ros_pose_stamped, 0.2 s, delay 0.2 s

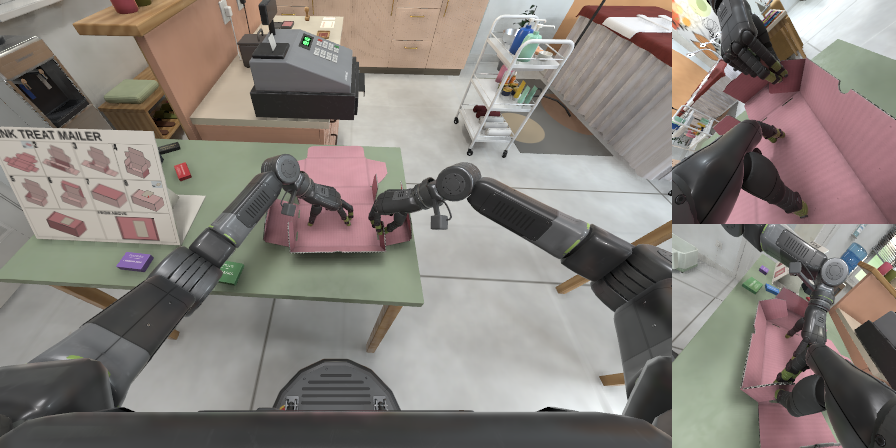R 457 -121 74, -2 10 -99, 34 94 8, 0, tips 14 39 124, 23 49 125, 8 55 126, -10 41 57, -21 40 52. L 527 19 15, 2 -3 -100, -6 100 -3, 96, tips 15 9 124, 24 -104 125, 3 -107 125, -10 -41 66, -21 -39 60. Base. Head 0 52. Camera 74 -1 603, 60 0 -80, 0 -100 0
right_pose: {position: {x: 0.4571, y: -0.1210, z: 0.0740}, orientation: {x: -0.172, y: -0.984, z: -0.047, w: 0.020}}
right_gripper: {position: 0.0000}
right_thumb: {thumb_x: 0.0137, thumb_y: 0.0392, thumb_z: 0.1236}
right_index: {index_x: 0.0231, index_y: 0.0489, index_z: 0.1247}
right_middle: {middle_x: 0.0080, middle_y: 0.0549, middle_z: 0.1260}
right_ring: {ring_x: -0.0097, ring_y: 0.0413, ring_z: 0.0572}
right_little: {little_x: -0.0214, little_y: 0.0404, little_z: 0.0517}
left_pose: {position: {x: 0.5273, y: 0.0191, z: 0.0152}, orientation: {x: -0.031, y: 0.999, z: -0.014, w: 0.009}}
left_gripper: {position: 0.0960}
left_thumb: {thumb_x: 0.0147, thumb_y: 0.0089, thumb_z: 0.1240}
left_index: {index_x: 0.0236, index_y: -0.1038, index_z: 0.1250}
left_middle: {middle_x: 0.0027, middle_y: -0.1068, middle_z: 0.1254}
left_ring: {ring_x: -0.0104, ring_y: -0.0407, ring_z: 0.0656}
left_little: {little_x: -0.0214, little_y: -0.0393, little_z: 0.0597}
base: {forward: 0.0000, left: 0.0000, turn_left: 0.000}
head: {pan: -0.001, tilt: 0.902}

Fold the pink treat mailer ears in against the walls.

right_pose: {position: {x: 0.4895, y: -0.1224, z: 0.0523}, orientation: {x: -0.174, y: -0.984, z: -0.046, w: 0.018}}
right_gripper: {position: 0.0001}
right_thumb: {thumb_x: 0.0193, thumb_y: 0.0583, thumb_z: 0.1165}
right_index: {index_x: 0.0209, index_y: 0.0409, index_z: 0.1213}
right_middle: {middle_x: 0.0055, middle_y: 0.0424, middle_z: 0.1191}
right_ring: {ring_x: -0.0106, ring_y: 0.0420, ring_z: 0.0565}
right_little: {little_x: -0.0216, little_y: 0.0419, little_z: 0.0503}
left_pose: {position: {x: 0.5238, y: 0.0209, z: 0.0025}, orientation: {x: -0.026, y: 1.000, z: -0.008, w: 0.000}}
left_gripper: {position: 0.0844}
left_thumb: {thumb_x: 0.0150, thumb_y: 0.0044, thumb_z: 0.1252}
left_index: {index_x: 0.0237, index_y: -0.1038, index_z: 0.1252}
left_middle: {middle_x: 0.0079, middle_y: -0.1027, middle_z: 0.1263}
left_ring: {ring_x: -0.0105, ring_y: -0.0408, ring_z: 0.0650}
left_little: {little_x: -0.0211, little_y: -0.0394, little_z: 0.0598}
base: {forward: 0.0001, left: 0.0000, turn_left: 0.000}
head: {pan: 0.001, tilt: 0.901}
